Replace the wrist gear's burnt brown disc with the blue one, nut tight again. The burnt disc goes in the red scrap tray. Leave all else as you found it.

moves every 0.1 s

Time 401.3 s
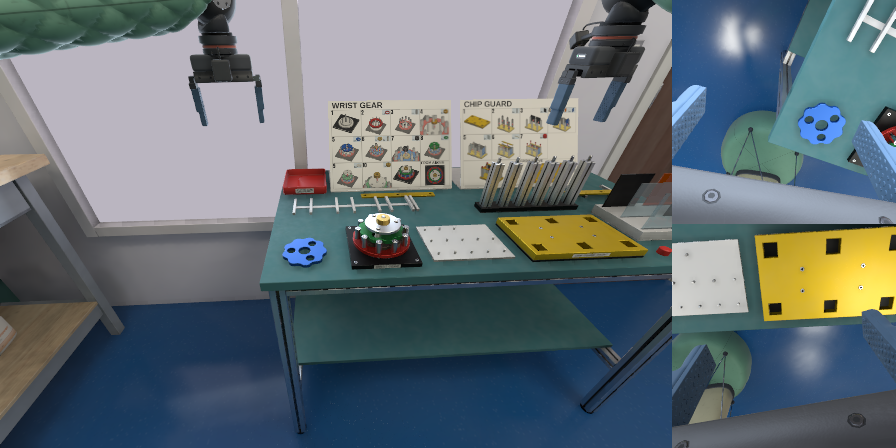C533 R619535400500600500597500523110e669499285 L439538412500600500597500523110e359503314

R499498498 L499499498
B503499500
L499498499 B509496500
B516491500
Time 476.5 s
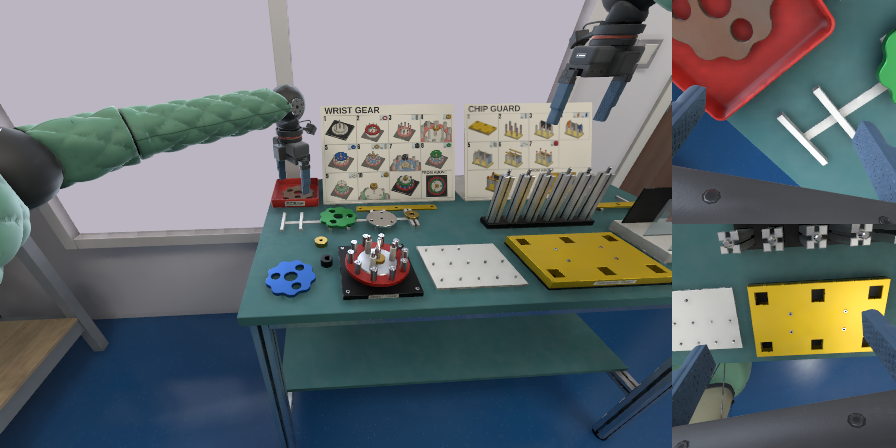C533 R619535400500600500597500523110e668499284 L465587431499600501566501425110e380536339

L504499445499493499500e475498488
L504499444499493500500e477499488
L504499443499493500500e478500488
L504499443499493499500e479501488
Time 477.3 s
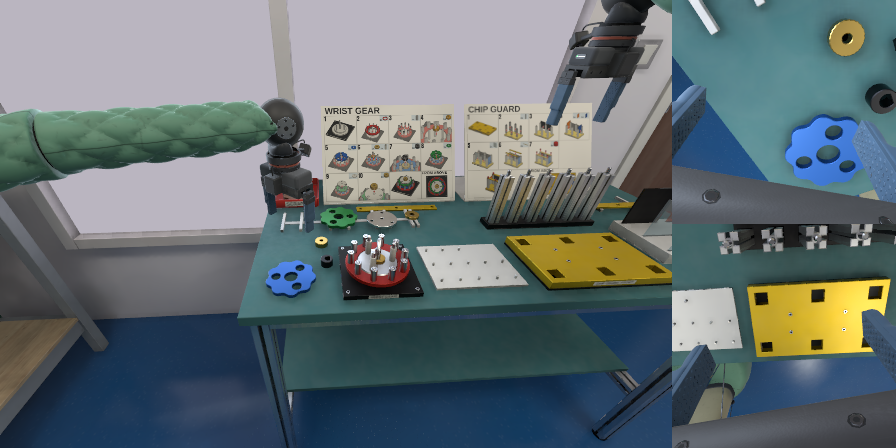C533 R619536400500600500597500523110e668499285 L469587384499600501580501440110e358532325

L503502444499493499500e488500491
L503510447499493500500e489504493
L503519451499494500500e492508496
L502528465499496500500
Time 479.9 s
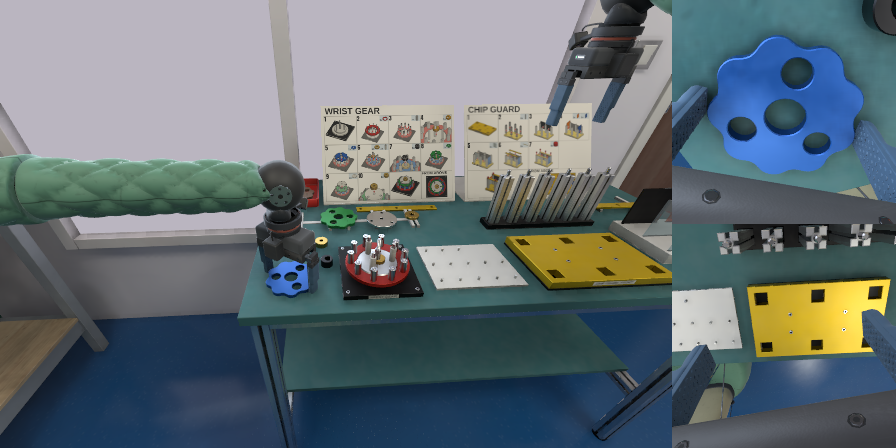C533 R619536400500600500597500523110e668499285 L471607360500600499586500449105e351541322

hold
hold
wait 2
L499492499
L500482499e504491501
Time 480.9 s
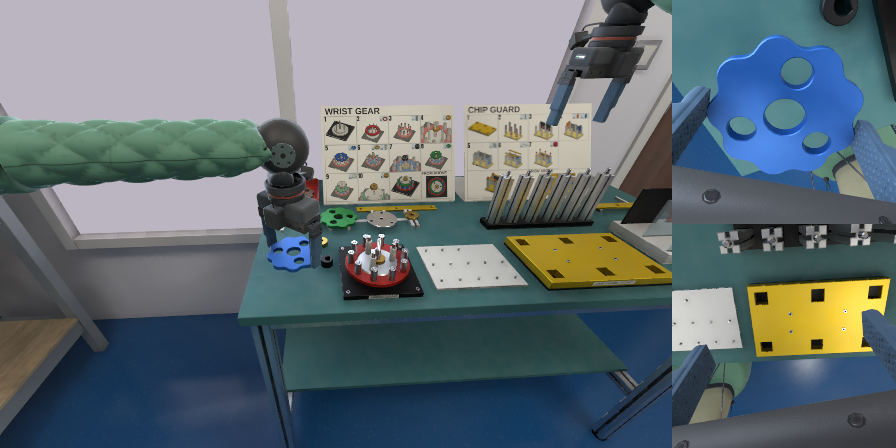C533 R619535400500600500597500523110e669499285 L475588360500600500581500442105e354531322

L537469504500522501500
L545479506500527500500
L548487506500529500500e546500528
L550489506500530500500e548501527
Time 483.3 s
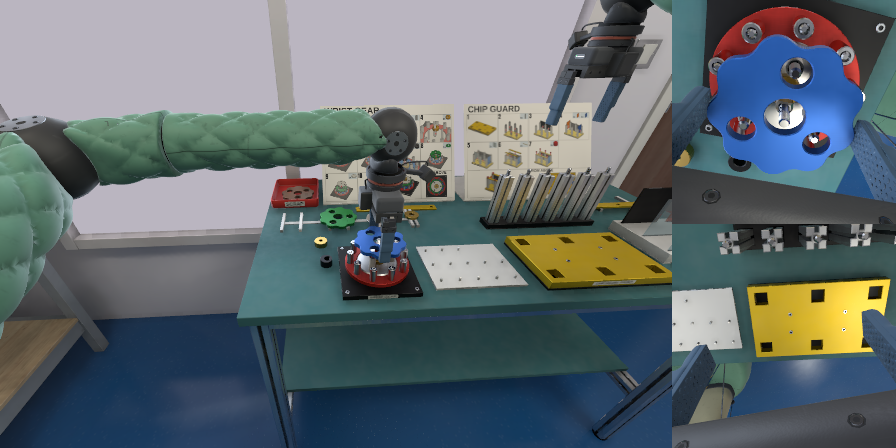C533 R618536400500600500597500523110e668499285 L517588367500600500506500400105e393534343

L499504499
L499504499
L500503499
L500504498
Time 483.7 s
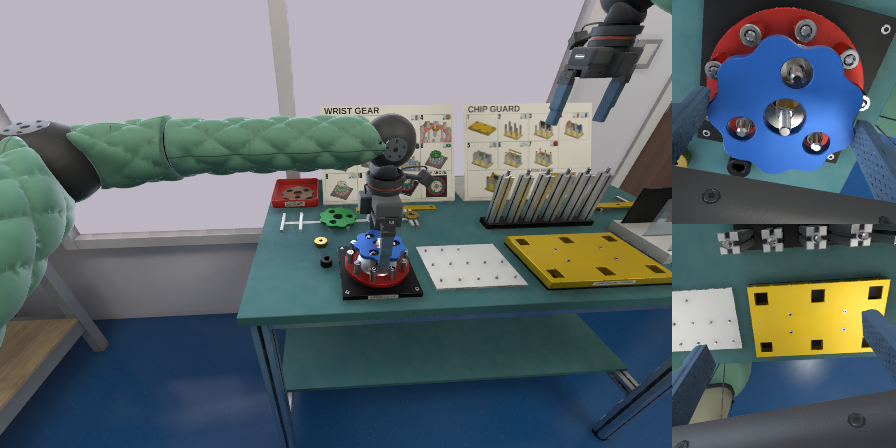C533 R618536400500600500597500523110e668499285 L517590367500600500506500400105e393536344

L500504498
L499504499
L499503499
L499503499
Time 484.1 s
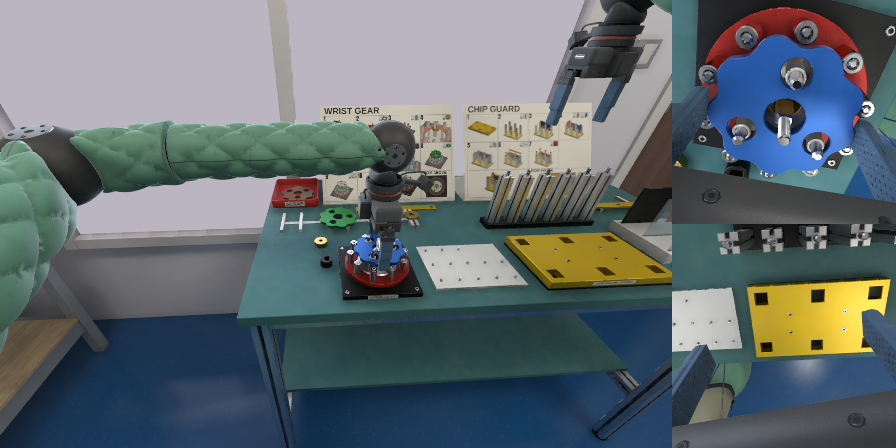C533 R618536400500600500597500523110e668499285 L517593366500600500506500400105e393537344

L499503499
L499504499
L500504499
L500503499
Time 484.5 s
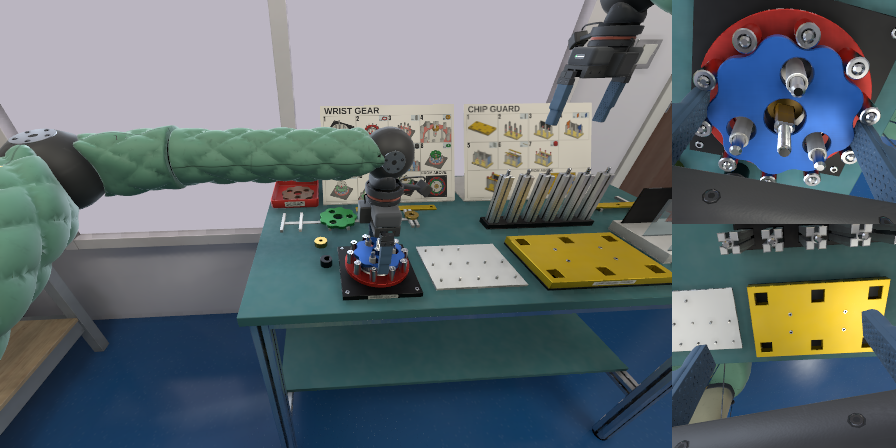C533 R618536400500600500597500523110e668499285 L517595367500600500506500400105e393539344

L499503499e503501501
L499503499e502502501
L499503499
L500504498
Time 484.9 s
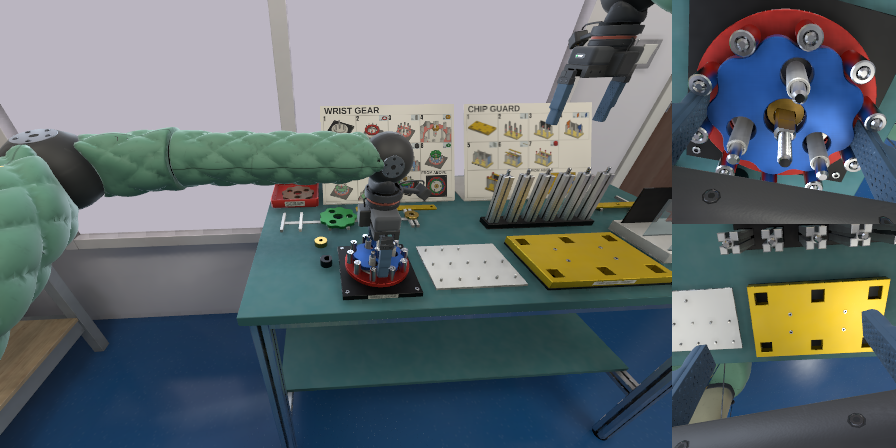C533 R618535400500600500597500523110e668499285 L517598367500600500506500400105e393539344

L500504498
L499502499
L499502499500500500510
hold
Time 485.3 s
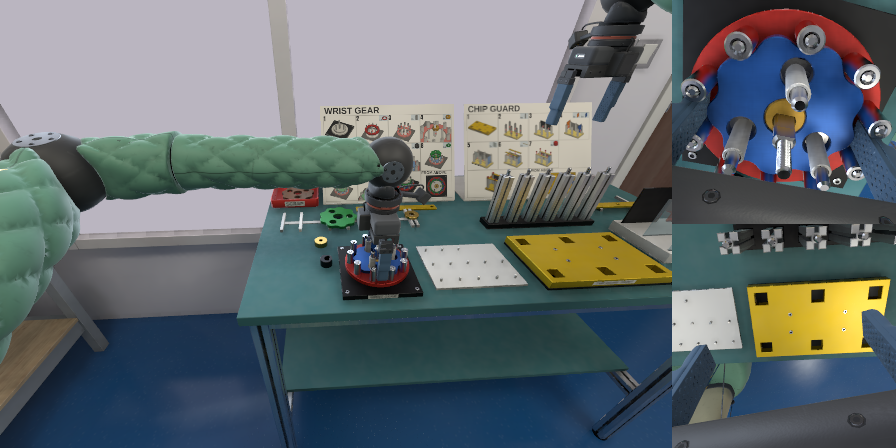C533 R618535400500600500597500523110e668499285 L517599366499600500506500400108e393540344

hold
hold
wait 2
L499490499
L499480499
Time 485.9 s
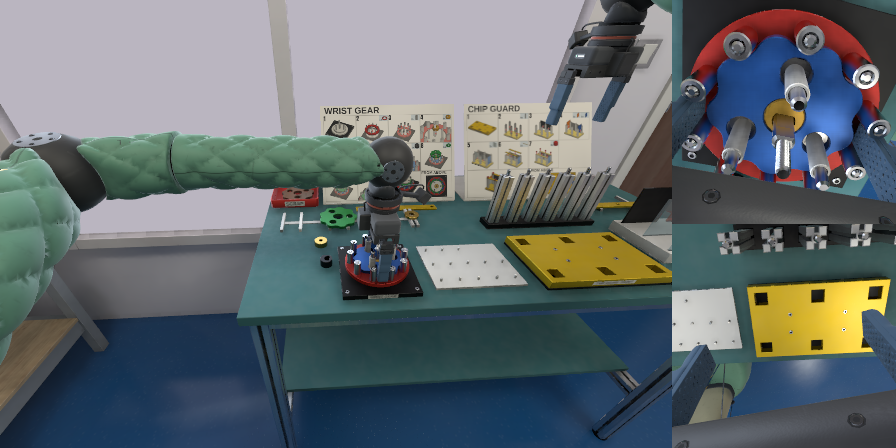C533 R618535400500600500597500523110e668499285 L517598366499600500506500400110e393540344

L500470499
L500465500
L502460504e508481499
L506462510
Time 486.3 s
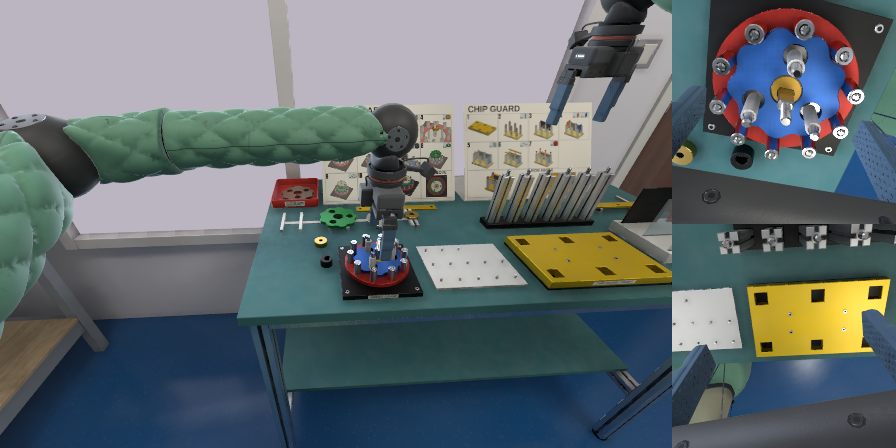C533 R618535400500600500597500523110e668499285 L518584367499600500506500400110e394532343

L516474525
L524489540500500500460
L528500548500500500460
L528505548501500500460e545508511
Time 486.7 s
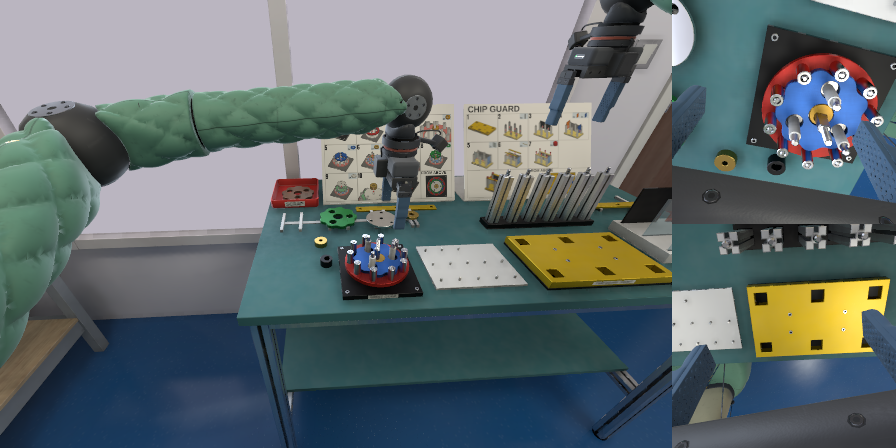C533 R619536400500600500597500523110e668499285 L527578383499600499506499400106e406531346

L529506547501500500460e547506509
L528505545501500500468
L528507546
L528511546
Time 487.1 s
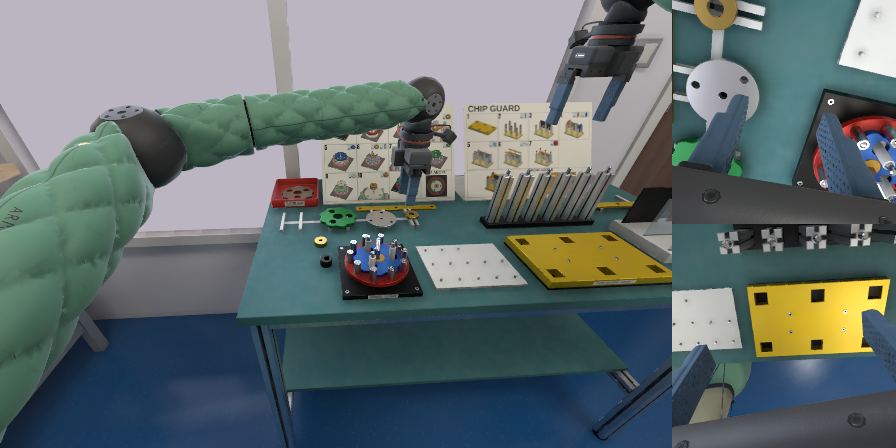C533 R618535400500600500597500523110e668499285 L539581404499600499506499400052e425533349

L525519543
L523528539e550521502
L515535526e538522502
L508535514
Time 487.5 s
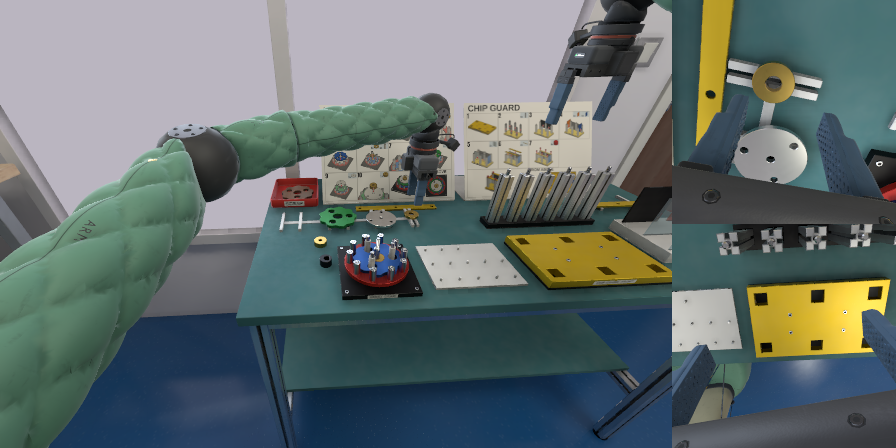C533 R618536400500600500597500523110e667498284 L548592419499600499506499400052e442540350

L503528506
L500517501
L499507499
hold
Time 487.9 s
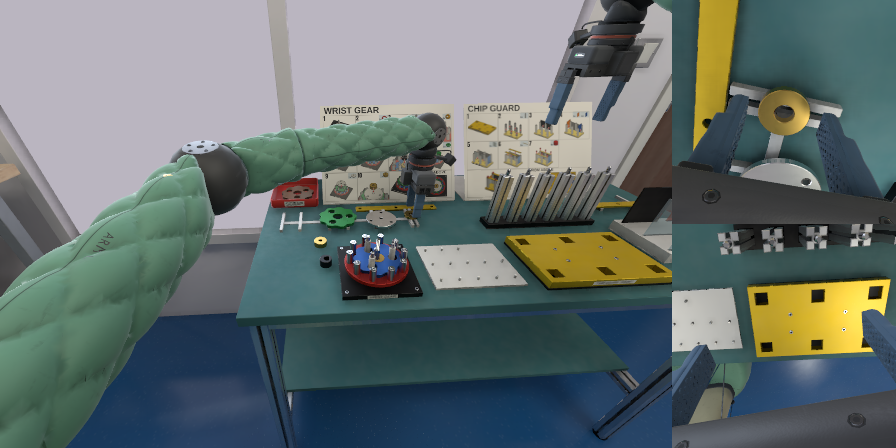C533 R618535400500600500597500523110e667498284 L549601421499600500506500400052e443545351

hold
hold
hold
L499500499
